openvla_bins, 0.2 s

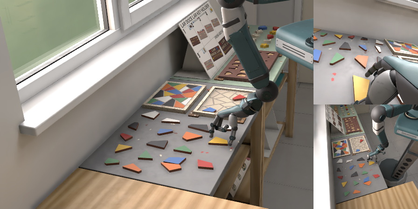R 231 120 1636, -28 96 10, -69 -27 68, 47, tips 15 5 125, 15 89 125, 6 44 74. Base. Camera 866, -8 -89 -44

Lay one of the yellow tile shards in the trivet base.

128 129 129 128 128 128 124 128 128 128 128 128 128 128 128 128 128 128 128
